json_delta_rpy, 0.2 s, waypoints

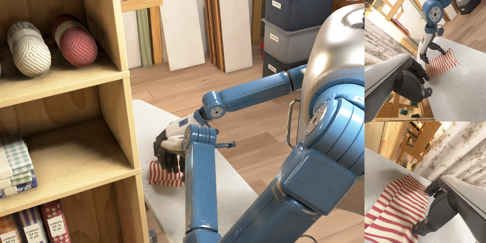R 676 -367 907, 12 -3 -99, 90 42 10, 120, tips 21 -4 177, 30 137 178, 5 137 178, -18 138 172, -39 136 151. L 565 -147 1030, 17 1 -99, -64 76 -10, 24, tips 21 -44 176, 30 -89 178, 5 -89 178, -17 -90 173, -39 -92 155. Camera 84 985 2028, 32 -78 -54, -93 -36 -5

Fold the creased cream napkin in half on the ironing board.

{"right": {"position": {"x": 0.0, "y": 0.1, "z": 40.0}, "rotation": {"roll": 0.3, "pitch": 0.0, "yaw": -0.4}, "thumb": {"thumb_x": 1.1, "thumb_y": 0.5, "thumb_z": 0.1}, "middle": {"middle_x": 0.0, "middle_y": -0.2, "middle_z": -0.2}, "ring": {"ring_x": 0.0, "ring_y": 0.1, "ring_z": 0.0}, "little": {"little_x": -0.4, "little_y": 2.1, "little_z": -0.5}}, "left": {"position": {"x": -0.6, "y": 0.8, "z": 0.0}, "rotation": {"roll": 0.2, "pitch": 0.2, "yaw": -0.4}, "thumb": {"thumb_x": 0.3, "thumb_y": -0.5, "thumb_z": 0.3}}}
